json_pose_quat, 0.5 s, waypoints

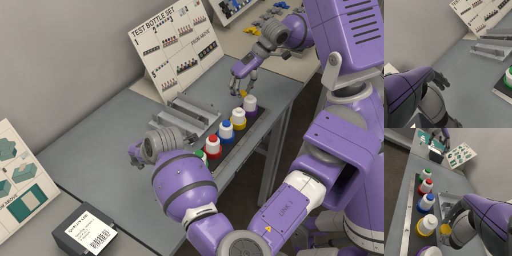R 429 -115 129, 0 -1 -100, 54 84 -1, 19, tips 15 29 124, 24 63 125, 6 63 125, -10 42 56. L 451 346 152, 0 0 -100, -96 27 0, 80, tips 15 1 124, 24 -94 126, 6 -94 125, -10 -40 66. Base. Camera -17 792 922, 42 -58 -70, -81 -58 -1
{"right": {"position": [0.429, -0.115, 0.129], "rotation": [0.001, -0.283, -0.959, 0.005], "gripper": 0.019, "thumb": [0.015, 0.029, 0.124], "index": [0.024, 0.063, 0.125], "middle": [0.006, 0.063, 0.125], "ring": [-0.010, 0.042, 0.056]}, "left": {"position": [0.451, 0.346, 0.152], "rotation": [0.001, -0.606, 0.796, 0.002], "gripper": 0.080, "thumb": [0.015, 0.001, 0.124], "index": [0.024, -0.094, 0.126], "middle": [0.006, -0.094, 0.125], "ring": [-0.010, -0.040, 0.066]}, "base": [0.000, 0.000, 0.000]}

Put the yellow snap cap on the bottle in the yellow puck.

{"right": {"position": [0.417, -0.074, 0.109], "rotation": [0.000, -0.299, -0.954, 0.000], "gripper": 0.004, "thumb": [0.017, 0.047, 0.119], "index": [0.022, 0.053, 0.122], "middle": [0.005, 0.055, 0.122]}, "left": {"position": [0.450, 0.346, 0.152], "gripper": 0.079, "thumb": [0.015, 0.000, 0.124], "index": [0.024, -0.093, 0.126]}}
